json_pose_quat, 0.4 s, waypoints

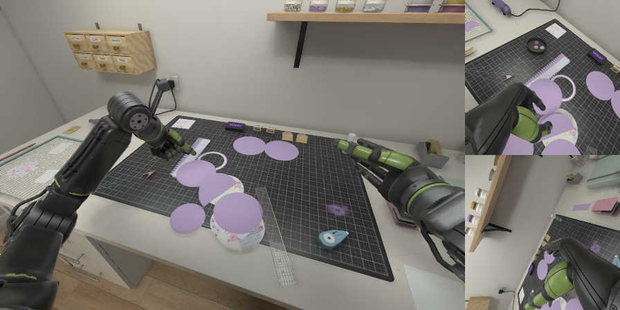R 468 -102 301, 61 79 0, 73 -56 -38, 96, tips 15 -12 123, 21 106 124, 4 106 125, -13 107 122, -28 104 102. L 515 294 164, 35 -61 -71, -43 -78 46, 13, tips 15 -27 124, 16 -66 125, 7 -43 74, -10 -40 66, -21 -39 59. Camera 104 27 511, 76 24 -61, 30 -95 0
{"right": {"position": [0.468, -0.102, 0.301], "rotation": [0.430, -0.683, -0.181, -0.562], "gripper": 0.096, "thumb": [0.015, -0.012, 0.123], "index": [0.021, 0.106, 0.124], "middle": [0.004, 0.106, 0.125], "ring": [-0.013, 0.107, 0.122], "little": [-0.028, 0.104, 0.102]}, "left": {"position": [0.515, 0.294, 0.164], "rotation": [0.293, 0.911, -0.160, 0.241], "gripper": 0.013, "thumb": [0.015, -0.027, 0.124], "index": [0.016, -0.066, 0.125], "middle": [0.007, -0.043, 0.074], "ring": [-0.010, -0.040, 0.066], "little": [-0.021, -0.039, 0.059]}}

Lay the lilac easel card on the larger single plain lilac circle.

{"right": {"position": [0.468, -0.103, 0.301], "rotation": [0.431, -0.682, -0.181, -0.562]}, "left": {"position": [0.559, 0.266, 0.093], "rotation": [0.299, 0.941, -0.131, 0.092], "gripper": 0.016, "thumb": [0.015, -0.025, 0.125], "index": [0.015, -0.069, 0.125], "middle": [0.006, -0.043, 0.074], "little": [-0.022, -0.039, 0.060]}}
